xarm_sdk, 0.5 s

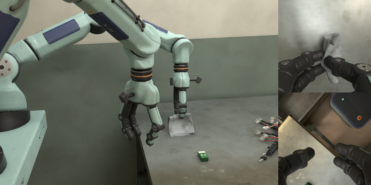R 520 -90 173, -2 2 -100, -64 76 3, 39, tips 0 -32 177, 15 30 178, -15 30 178. L 731 285 71, -3 -21 -98, -10 -97 21, 0, tips 0 10 175, 15 -9 177, -15 -9 177. Camera 424 -954 606, 10 94 -32, 99 -11 -3
right.set_servo_cartesian([519.8, -90.1, 172.7, 178.3, 0.1, -139.9])
right.set_gripper_position(217)
right.move_thumb(0.0, -31.5, 176.7)
right.move_index(15.2, 29.8, 177.8)
right.move_middle(-15.2, 29.8, 177.8)
left.set_servo_cartesian([731.3, 285.3, 71.4, 167.7, 0.2, -6.1])
left.set_gripper_position(0)
left.move_thumb(0.0, 9.9, 174.8)
left.move_index(15.2, -8.5, 176.8)
left.move_middle(-15.2, -8.8, 176.7)

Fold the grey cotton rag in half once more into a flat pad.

right.set_servo_cartesian([519.7, -90.1, 172.7, 178.4, 0.0, -139.9])
right.set_gripper_position(216)
right.move_thumb(0.0, -30.9, 176.6)
right.move_index(15.2, 29.2, 177.6)
right.move_middle(-15.2, 29.3, 177.7)
left.set_servo_cartesian([735.4, 328.3, 37.9, 153.8, -0.1, -6.2])
left.move_thumb(0.0, 4.5, 172.2)
left.move_index(15.2, -3.9, 174.9)
left.move_middle(-15.2, -4.4, 174.9)
